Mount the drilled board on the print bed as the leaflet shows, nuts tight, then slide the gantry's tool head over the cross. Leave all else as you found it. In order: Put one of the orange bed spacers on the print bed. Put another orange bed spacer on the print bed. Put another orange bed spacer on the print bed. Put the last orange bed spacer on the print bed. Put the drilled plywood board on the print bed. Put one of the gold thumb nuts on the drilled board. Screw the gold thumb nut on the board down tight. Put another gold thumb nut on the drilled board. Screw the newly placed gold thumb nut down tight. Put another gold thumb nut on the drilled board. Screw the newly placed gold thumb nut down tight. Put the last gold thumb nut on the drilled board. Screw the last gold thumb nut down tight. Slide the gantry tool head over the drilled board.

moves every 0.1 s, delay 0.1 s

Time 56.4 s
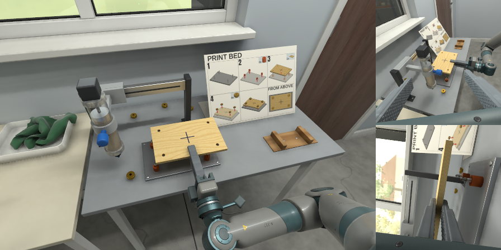C544 R500622348475493597498600507011e598635304 L405547297571544555562500421110e339587216 E486544

hold
hold
R500500499
hold
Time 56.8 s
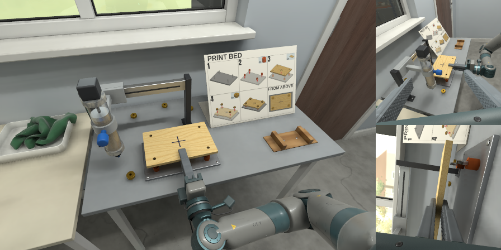C544 R494625347474499597500600501011e592637304 L405547297571544555562500421110e339587216 E486544

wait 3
R502498499
hold
hold
R502502501
R503505501500500501500
R502507501
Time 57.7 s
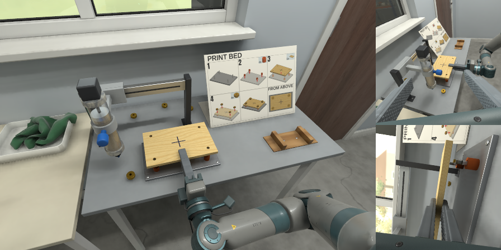C544 R494626348474499597500600501011e593637304 L405547297571544555562500421110e339587216 E486544

R502506500
R501505500500501500500
R501504500
R501503499
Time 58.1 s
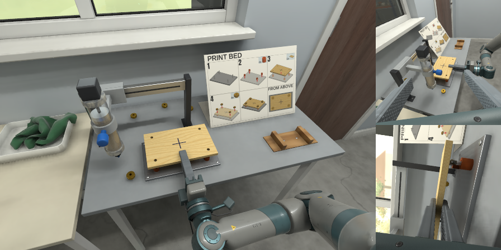C544 R494628348475500597499600500011e593638303 L405547297571544555562500421110e339587216 E486544

R501504499
R501504499
R501506499
R502505500
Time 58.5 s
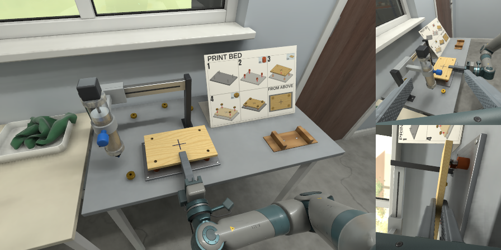C544 R494630348475500597500600500011e593638302 L405547297571544555562500421110e339587216 E486544

R503504500
R502502501
R501501501
R500501500
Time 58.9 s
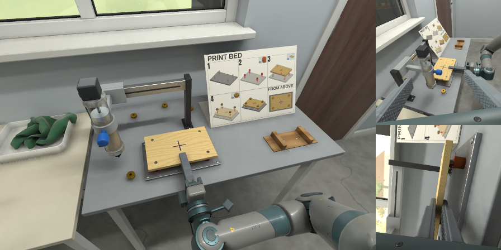C544 R494632348475500597500600500011e594638302 L405547297571544555562500421110e339587216 E486544

R500500499
R501500497
R502500497
R503501498e502497502
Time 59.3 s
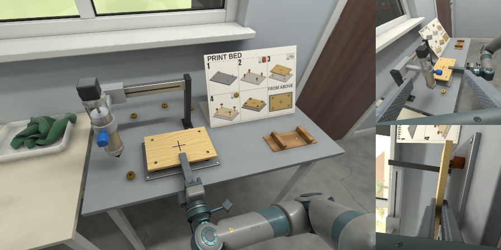C544 R494632348475500597500600500011e593639302 L405547297571544555562500421110e339587216 E486544

R502500500e502496504
R502501501e502497503
R501502501
R501502500
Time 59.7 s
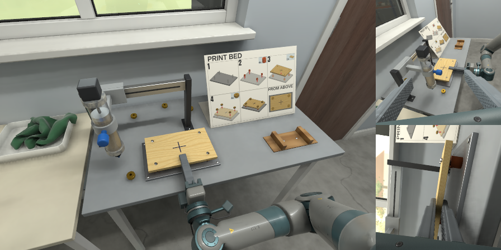C544 R494633348475500597500600500011e594638302 L405547297571544555562500421110e339587217 E486544

R501501500
hold
hold
R501499500500500500510
hold
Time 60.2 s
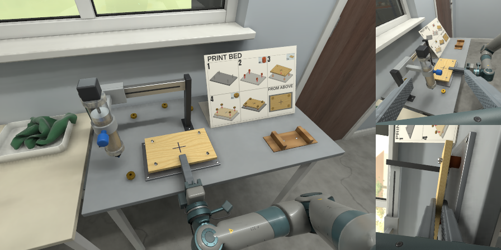C544 R494634348475500597500600500011e594638302 L405547297571544555562500421110e339587216 E486544

hold
R501500499
R502500498
R503500492
R505499484
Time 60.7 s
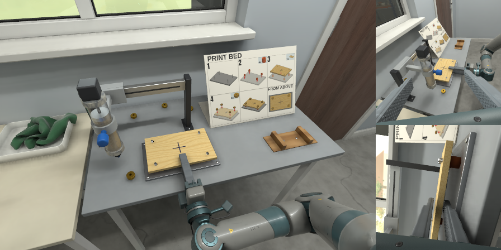C544 R494634348475500597500600500021e594638302 L405547297571544555562500421110e339587216 E486544

R507499474
R509497468500499501500e505507485
R511487468500497501500e510502490
R511473477499494502500
